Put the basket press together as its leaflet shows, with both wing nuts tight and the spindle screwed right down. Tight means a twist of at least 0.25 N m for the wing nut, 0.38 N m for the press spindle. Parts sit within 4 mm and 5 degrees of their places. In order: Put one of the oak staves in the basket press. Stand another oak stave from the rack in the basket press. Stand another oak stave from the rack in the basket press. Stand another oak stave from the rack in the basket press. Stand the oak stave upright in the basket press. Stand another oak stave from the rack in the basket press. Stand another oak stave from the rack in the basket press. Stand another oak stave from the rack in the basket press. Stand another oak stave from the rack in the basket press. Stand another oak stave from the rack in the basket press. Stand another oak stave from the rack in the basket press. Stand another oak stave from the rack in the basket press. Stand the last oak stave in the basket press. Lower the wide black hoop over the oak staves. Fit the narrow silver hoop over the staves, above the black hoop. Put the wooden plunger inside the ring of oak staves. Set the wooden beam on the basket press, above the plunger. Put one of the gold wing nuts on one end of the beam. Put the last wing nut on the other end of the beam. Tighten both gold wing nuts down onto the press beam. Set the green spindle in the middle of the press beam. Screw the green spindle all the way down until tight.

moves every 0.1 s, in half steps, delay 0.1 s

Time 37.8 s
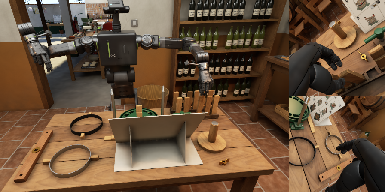C527 R358571488499600500571500430096t515488623i523606624m506606625r490540566l479539560e314568560 L586619496501600500491500600024t514473624i524434626m507434625r490460566l479461559e583563598

hold
L499520498
L499540496t501497500i500504500m500503500
L499550496t501495500i500506500m500505500
L501542497i500507500m500505500
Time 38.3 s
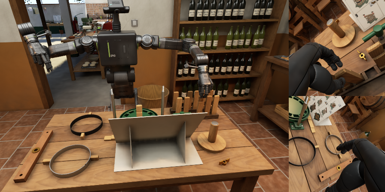C527 R358571488499600500571500430096t515488623i523606624m506606625r490540566l479539560e314568560 L586626496500600500491500600019t515471624i524437626m507437625r490460566l479461559e583566597

L502526499t500496500i500507500m500505500
L500510500t500496500i500507500m500505500
L500500500500498500500t500496500i500507499m500506500
L498500501t500501500i500502499m500506500
Lt500498499i499503499m500501499
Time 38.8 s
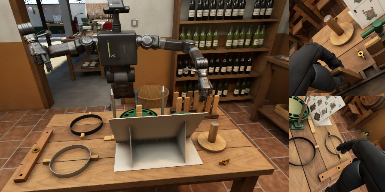C527 R358571488499600500571500430096t515488623i523606624m506606625r490540566l479539560e314568560 L587629496500600500490500600009t515468625i524445626m507444626r490460566l479461559e583567596

Lt501487496i498507498m499503497r500500498l500499499
Lt502477492i498511496m499507495r500500497l500500497
L500496500t503472489i497514494m499511494l501500497
L500480500t504474490r500500497l501499497
L499462498r500500497l501499498
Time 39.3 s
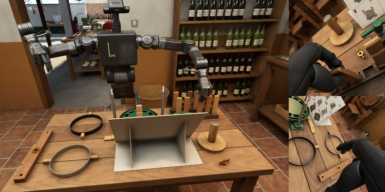C527 R358571487499600500571500430096t515488623i523606624m506606625r490540566l479539560e314568560 L587628496500600500490500600006t514466624i524446626m506444625r490460563l479461556e583567596

L497452499l500500498
L498456501r500500497l500500498
L498472501
Lr500499497l500499498
hold
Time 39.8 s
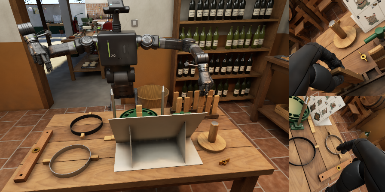C527 R358571488499600500571500430096t515488623i523606624m506606625r490540566l479539560e314568560 L586620495501600500490500600006t514466624i524446626m506444625r490460559l479460553e583564597

L500498500
Lr500499498l500499499
hold
L491484493
L475458480r499499499
L453438462500496500500
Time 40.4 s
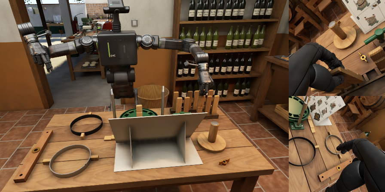C527 R358571488499600500571500430096t515488623i523606624m506606625r490540566l479539560e314568560 L584617494500600500490500600006t514466624i524446626m506444625r490458556l478458551e583566596

L436428452500488500500
L421434445500478500500
L416444442500470500500
L408458445499464498500
L401466448499462498500t505474489m499511495l500500499e460530397
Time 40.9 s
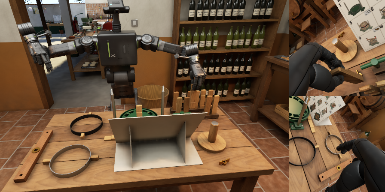C527 R358571487499600500571500430096t515488623i523606624m506606625r490540566l479539560e314568560 L565602480500600500470500595006t514466624i524446626m506444625r489458556l478458551e578578576

L393476451497462499500
L392486454497462499500
L389498457499464498500
L389506461500466500500
L388512466500474500500
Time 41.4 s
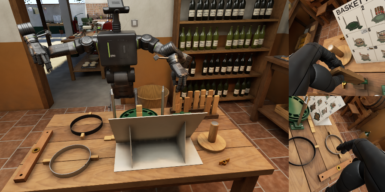C527 R358571487499600500571500430096t515488623i523606624m506606625r490540566l479539560e314568560 L534600467501600499438502579006t515465624i525446626m506444625r489457556l478458551e562584549

L390520470500484500500
L389526474
L394530476e432512451
L409530480e441510463
L428528485498500501500e449510473
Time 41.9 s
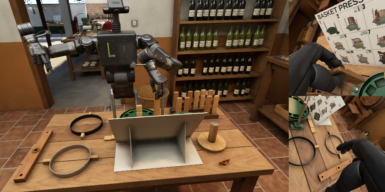C527 R357571487499600500571500430096t515488623i523606624m506606625r490540566l479539560e314568560 L509607461502600499435502576006t515465624i525446626m506444625r489457556l478458551e543588534

L444526489
L457528493
L468524495t505475490i496515494r500499500
L487512499
hold
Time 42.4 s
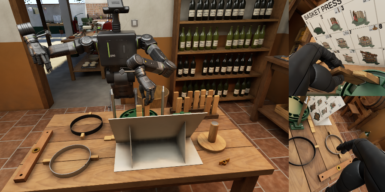C527 R357571487500600500571500430096t515488623i523606624m506606625r490540566l479539560e314568560 L498613458501600499435502576006t515465624i525446626m506444625r490457556l478458550e535590531

hold
hold
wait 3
L503496503
L504496505
hold
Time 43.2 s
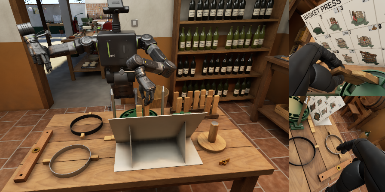C527 R357571487500600500571500430096t515488623i523606624m506606625r490540566l479539560e314568560 L499613458501600499435502576006t515465624i525446626m506444625r490457556l478458550e536590531

hold
L503498501
Lt506475490i495516493
L503502501
L504508500
L505514502
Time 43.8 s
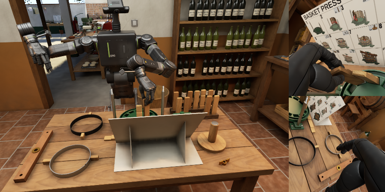C527 R357571487500600500571500430096t515488623i523606624m506606625r490540566l479539560e314568560 L499614458501600499435502576006t515466624i524446626m506444625r490457556l478458550e536591532

L505516502
L503518501
L503522501
L501526502
L501528502
